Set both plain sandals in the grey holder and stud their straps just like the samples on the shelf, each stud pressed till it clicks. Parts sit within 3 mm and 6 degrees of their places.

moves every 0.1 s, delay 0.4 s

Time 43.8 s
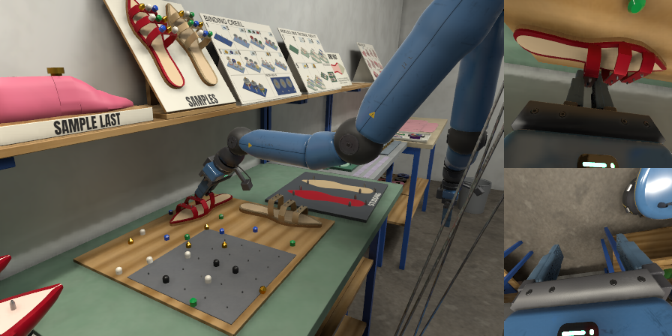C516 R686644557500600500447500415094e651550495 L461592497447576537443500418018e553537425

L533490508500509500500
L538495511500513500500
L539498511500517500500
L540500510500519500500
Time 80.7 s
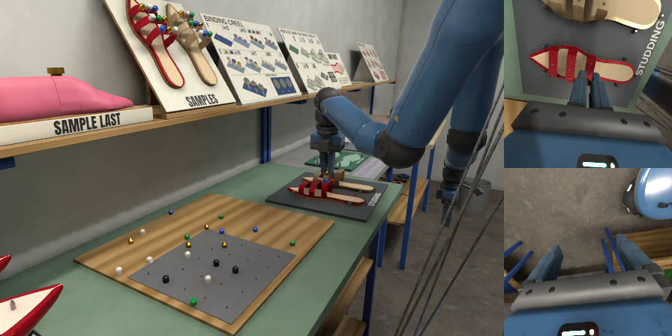C516 R686644557500600500447500415094e651550494 L560583517508599515586500450011e578541433

hold
L500503500
L500506499
L500507499
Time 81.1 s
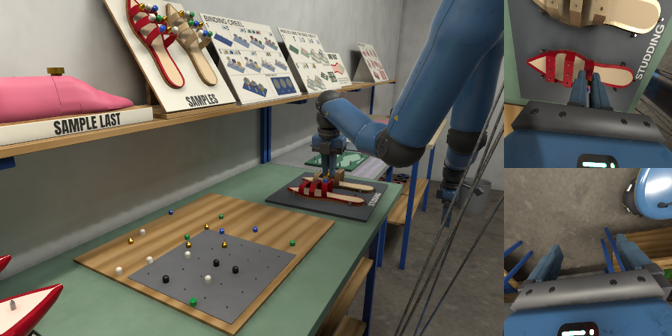C516 R685644557500600500447500415094e651550494 L560584517508598515586500450011e578541433

L500506500
L500506500
L500505500
hold
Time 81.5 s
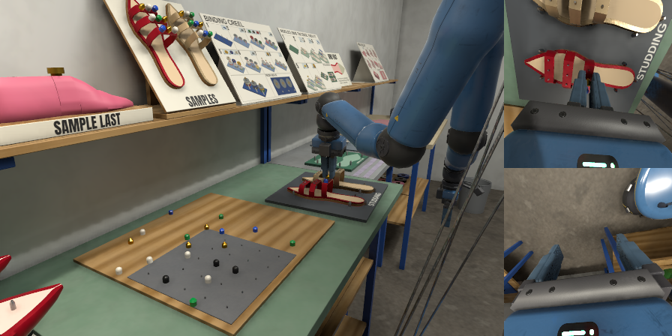C516 R686644557500600500447500415094e651550494 L560587517508598515586500450011e578541432

hold
L500501499
L501500499
L501500499
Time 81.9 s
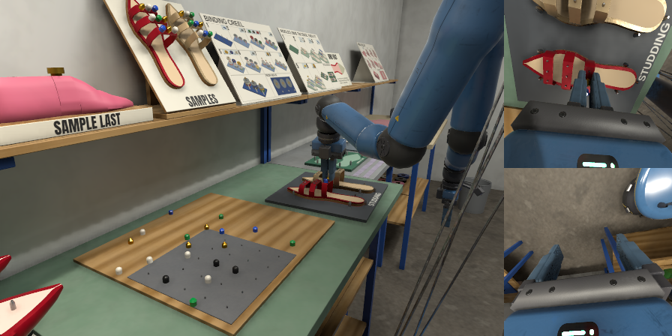C516 R686644557500600500447500415094e651549495 L560587517508598515586501450011e578541432

hold
hold
L500500500500500500514
L500500500500500500507
hold
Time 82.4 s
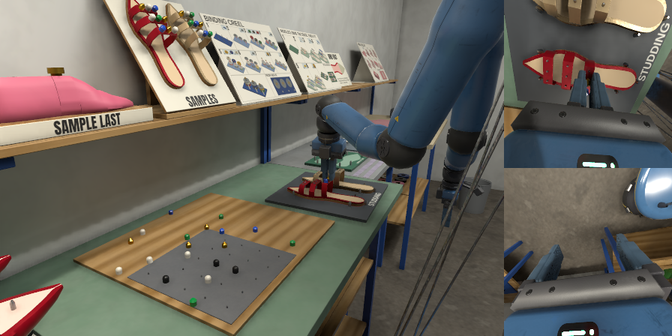C516 R685644557500600500447500415094e651550495 L560587517508598515586501450011e578541432

hold
hold
hold
L500498500
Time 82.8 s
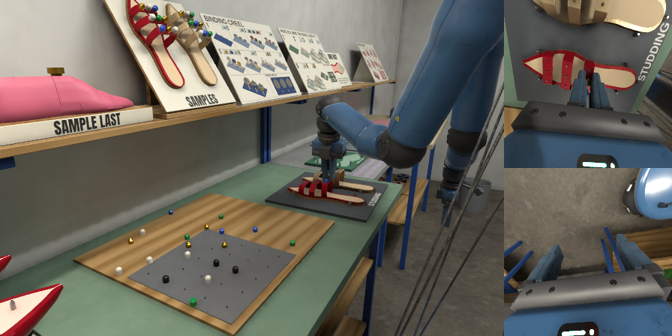C516 R686644557500600500447500415094e651550494 L561587517508598515586501450018e578541432

L500497500
hold
L500499500
hold
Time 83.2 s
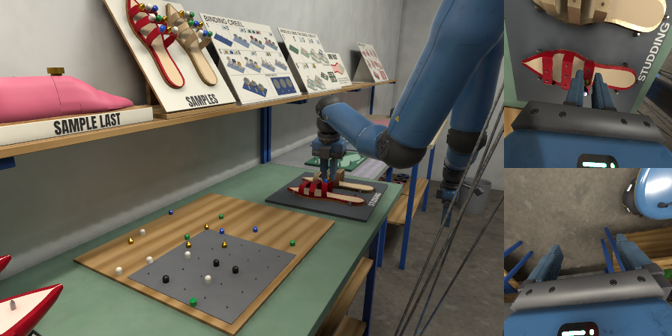C516 R685644557500600500447500415094e651550494 L561587517508598515586501450018e578541432

hold
L500500500500500500482
hold
hold
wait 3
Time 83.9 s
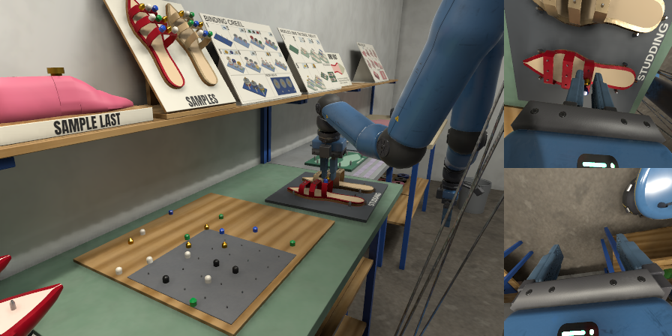C516 R685644557500600500447500415094e651550494 L561587517508598515586501450018e578541432

hold
L500501500
L500502500
L500503500
L500504500
hold
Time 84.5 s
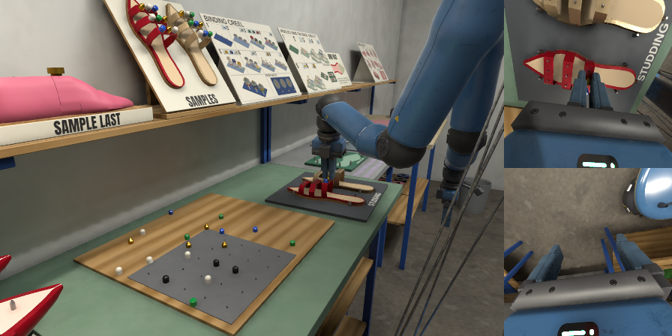C516 R685644557500600500447500415094e651550494 L561587517508598515586501450011e578541432

hold
L500503500
L500501499
hold
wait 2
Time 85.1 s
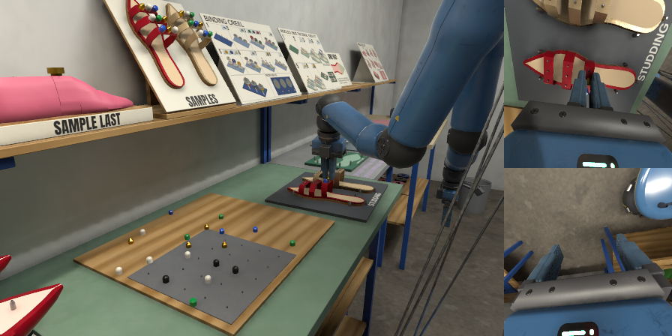C516 R686644557500600500447500415094e651550495 L561587517508598515586501450011e578541433

L500501500500500500514
hold
hold
hold
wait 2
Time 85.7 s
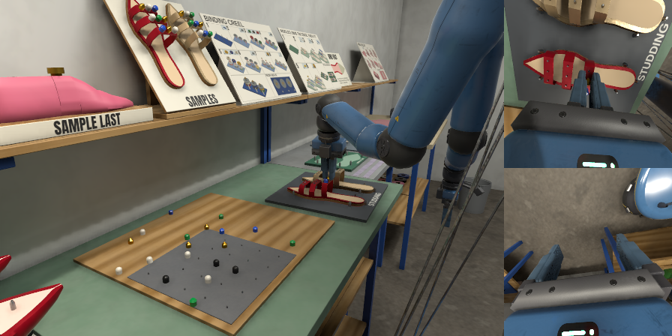C516 R686644557500600500447500415094e651550494 L561587517508598515586501450011e578541432

L499494497
L497485494
L490484485500499500500
L480493472500497500500
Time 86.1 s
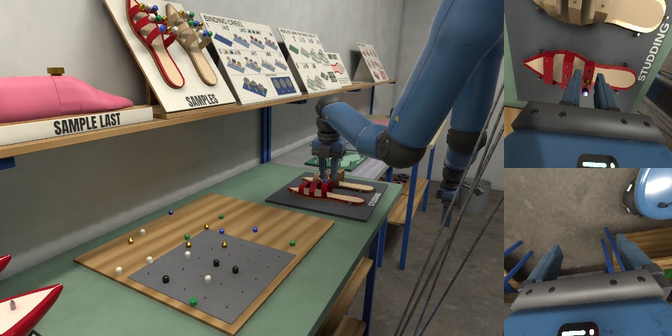C516 R685644557500600500447500415094e651550494 L560587517508598515586500450025e578541432

L472501462500494500500
L468504458500491500500
L467505457499490500500
L469505458499490500500
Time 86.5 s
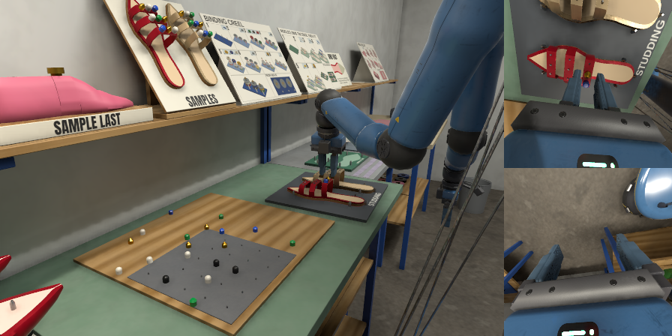C516 R686644557500600500447500415094e651550494 L556582510508598516588501452025e578543428

L470505459500490500500
L470506459500490500500
L470506460499490500500
L468506459499491501500
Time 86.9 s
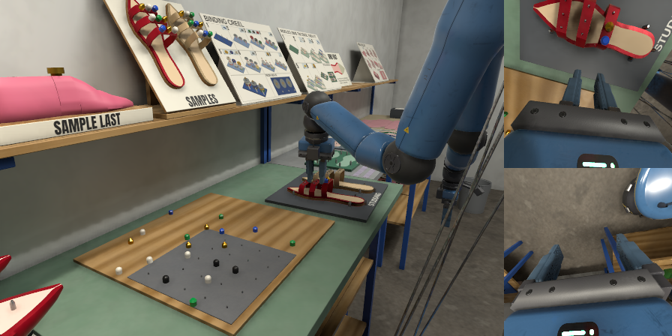C516 R685644557500600500447500415094e651550494 L543584494506598516593500463025e577547415

L467506458499491501500
L467505458500490500500
L467505458500490500500
L468504458499490501500
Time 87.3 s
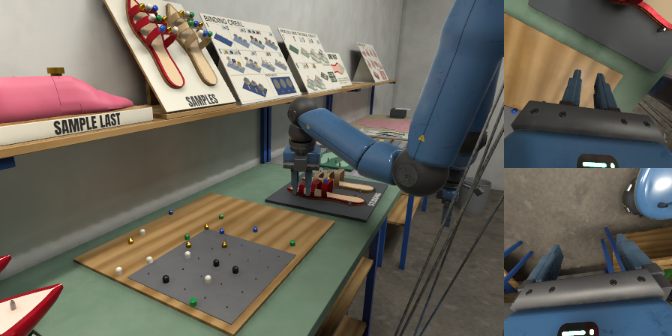C516 R686644557500600500447500415094e651550495 L530586476504598517597500477025e579549407

L469504458499490501500
L469505458499490500500
L469506457499490500500
L469506457500490501500
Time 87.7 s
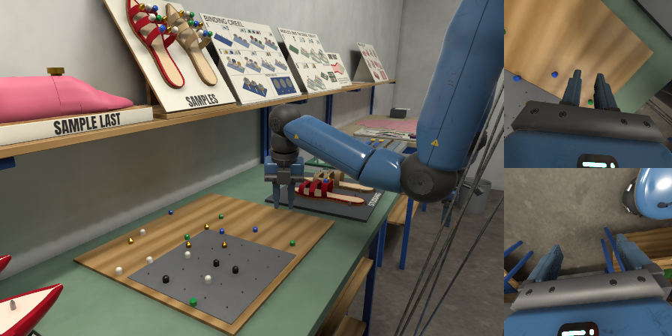C516 R686644557500600500447500415094e651550495 L516589457502598518600500492025e579549402

L468507457500490501500
L466506458499490500500
L465506458499490500500
L466505458499490501500
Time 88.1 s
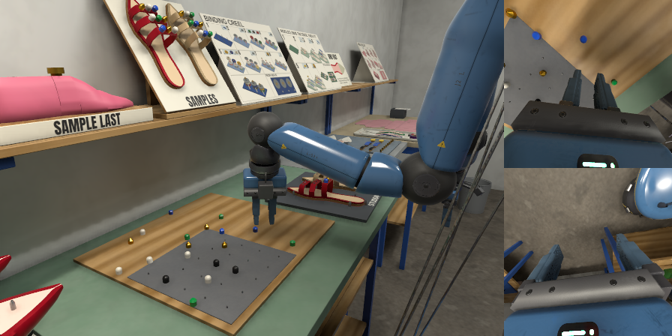C516 R685644557500600500447500415094e651550495 L501591436499598518600500509025e576549400

L469504461499491501500
L472503464500492500500
L478503471500493500500
L486506481499496501500
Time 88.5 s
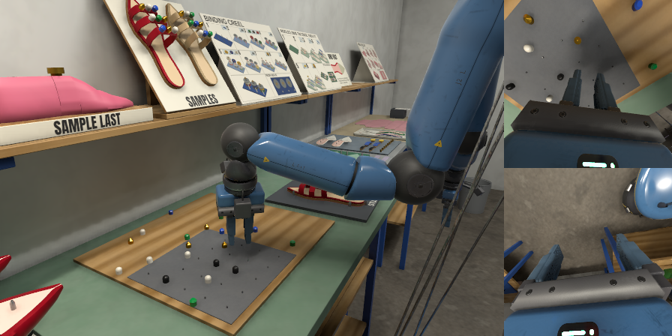C516 R685644557500600500447500415094e651550495 L486594418496598517597500524025e567547398

L492506490499498501500
hold
hold
hold
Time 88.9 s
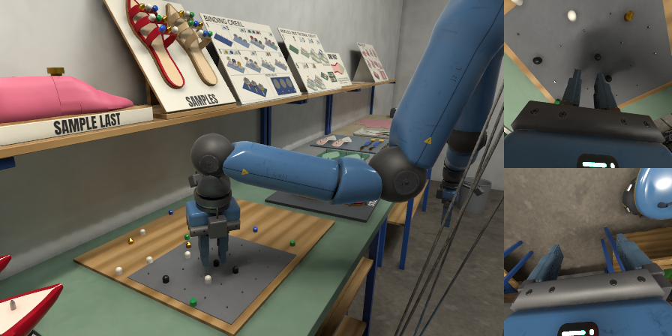C516 R685644557500600500447500415094e651550494 L477596405494598517594500533025e560545395

L500500500
L500501499
L500506499
L500511499
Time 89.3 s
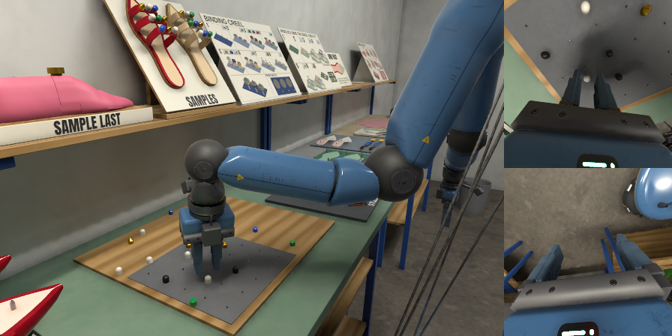C516 R686644557500600500447500415094e651550494 L476597404494598516594500534025e559545395

L500513499
L500511500
L500506500
hold
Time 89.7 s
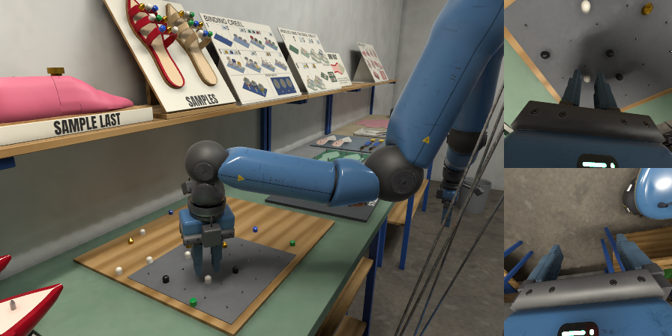C516 R685644557500600500447500415094e651550494 L476599404494598516594500534025e559545395

hold
hold
hold
L500500500500500500475
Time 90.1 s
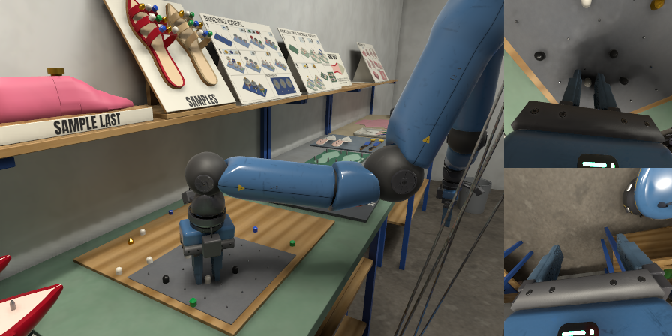C516 R685644557500600500447500415094e651550494 L476603404494598516594500534025e559545395

hold
hold
hold
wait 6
L501498501
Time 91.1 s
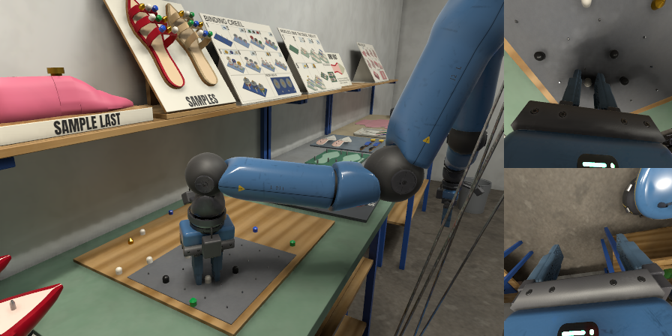C516 R685644557500600500447500415094e651550494 L476603404494598516594500534013e559545395

L503490504
L507483509500501500500
L517484522500503500500
L526490535500505500500
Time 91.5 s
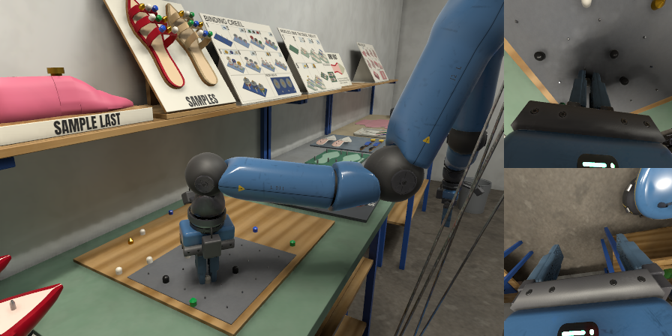C516 R685644557500600500447500415094e651550494 L476602404494598516594500534012e560545395

L531492542500508500500
L532493543500509499500
L532494544501510499500
L532494545501510499500
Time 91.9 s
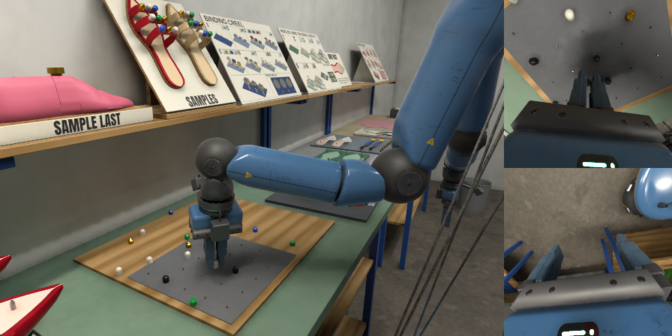C516 R685644557500600500447500415094e651550494 L484596415494599516596501529012e566547397

L532493545501510500500
L532493545501510500500
L532494545500510499500
L532494545500510499500
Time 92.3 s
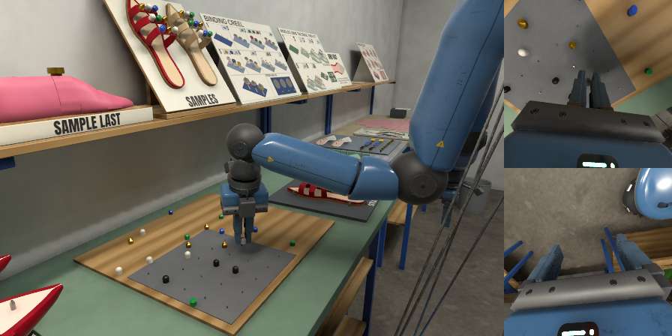C516 R686644557500600500447500415094e651550494 L497593433497599517599500516012e574549400

L531494544501510500500
L531494543501510500500
L532494542501510499500
L533494543500510499500
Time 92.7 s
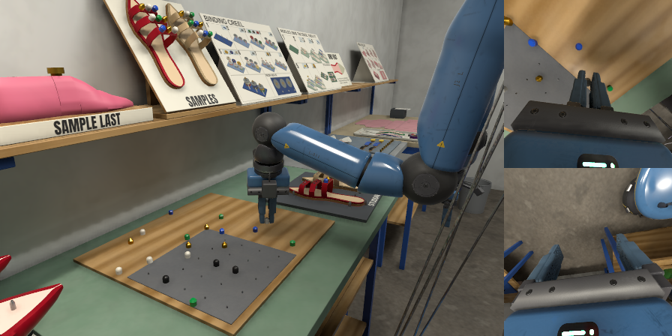C516 R686644557500600500447500415094e651550494 L513590455500599517600501499012e578549402

L533493543500510499500
L534493544501510500500
L533493544501511500500
L532494544500511499500
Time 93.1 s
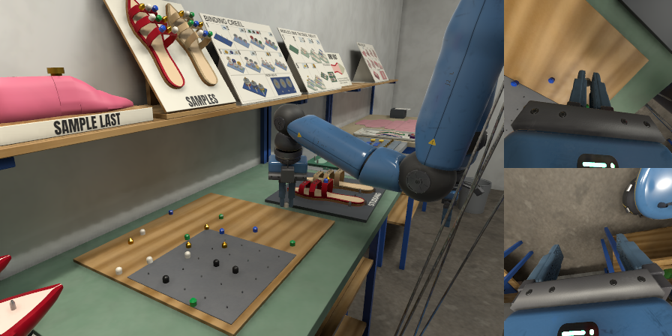C516 R685644557500600500447500415094e651550494 L527587473502599516599500484012e579549406

L531494545501510499500
L531494544501510500500
L533493544501510500500
L534493545500510499500
